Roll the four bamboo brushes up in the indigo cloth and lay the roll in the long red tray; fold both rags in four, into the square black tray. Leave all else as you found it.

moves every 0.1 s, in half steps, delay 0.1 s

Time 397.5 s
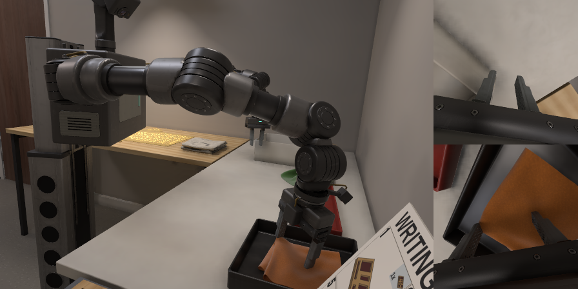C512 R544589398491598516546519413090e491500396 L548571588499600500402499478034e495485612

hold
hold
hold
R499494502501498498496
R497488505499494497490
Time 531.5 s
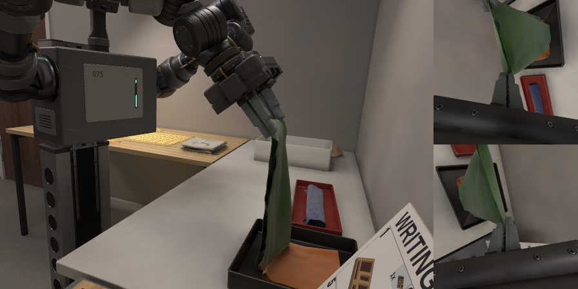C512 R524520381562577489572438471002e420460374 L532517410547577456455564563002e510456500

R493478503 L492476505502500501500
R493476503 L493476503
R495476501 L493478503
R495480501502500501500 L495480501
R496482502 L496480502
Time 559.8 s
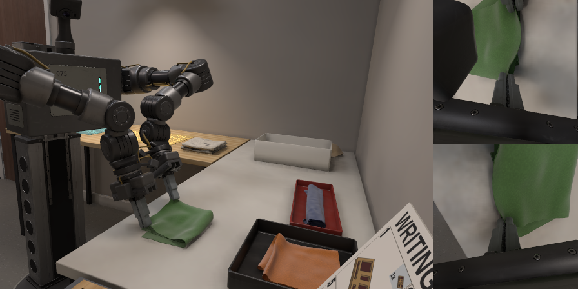C512 R457593424535593485586462465004e391500400 L471585451537580453445559558002e480496523

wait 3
R503502499
R503498499
R503496499
hold
R500494500504500498500
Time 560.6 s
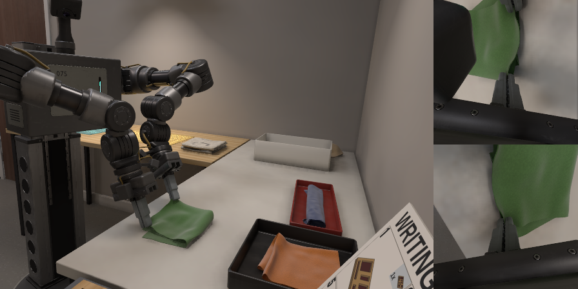C512 R458592424535593485586462465002e391500400 L472585450537580454444559558002e480496524

R501488498509496496500
R503482499515494495500
R503480499519492492500
R502484501515494495500
hold
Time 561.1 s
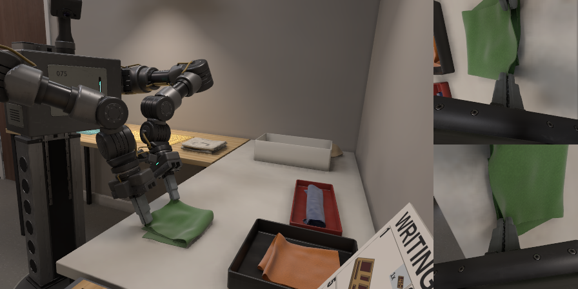C512 R458589423539592496586462465002e384500394 L472585450537580453445559558002e480496524

hold
hold
hold
R500502500499500502500 L497502493499496509500
R500504500498500503500 L496504488499494518500
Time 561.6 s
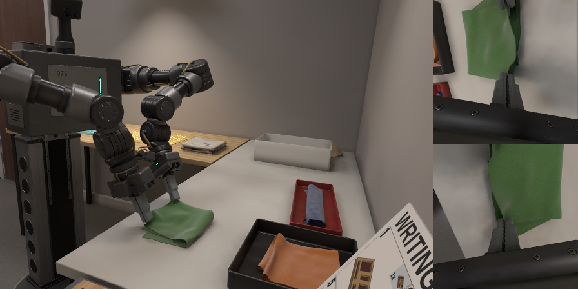C512 R458588424539592498586463465002e384500394 L471585450537581454444559558002e480496524

R503504499498502508500 L497506482498492527500e510508511
R504504500498502508500 L495508478499490529500
R503506502497502510500 L493510477500490531500
R502508501498502508500 L491512480500490528500
R504506500499502506500 L494508482498492522500
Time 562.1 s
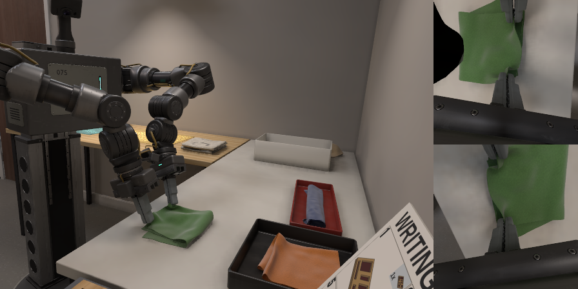C512 R459590424533594495588467464002e389499398 L470587445520587456427544552002e482500526

R502508501499500506500 L495510490500494516500
R500510500 L498514496
R500512500 L498516499
R500510500 L498516499
R500508500 L500514500
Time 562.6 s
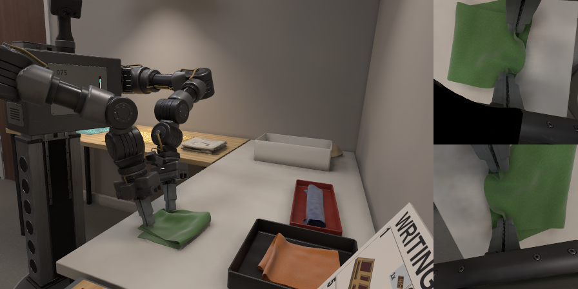C512 R460592424530595495588470464002e391500399 L469591443514589456421537549002e482503526

L500510500
hold
hold
R499506497 L500510500501500503500
R499506495
R498506492
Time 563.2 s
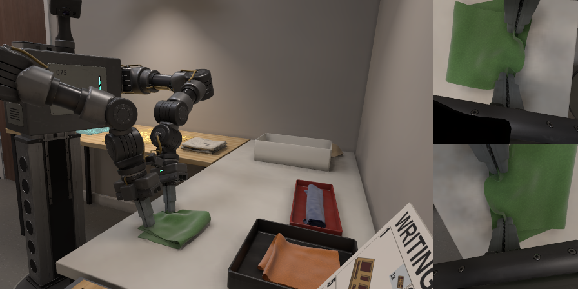C512 R459592424530595494588470464002e391501399 L469591443514589456421537549002e482504526

R497506489
R496508488
R497508486
R496506484
R497508482
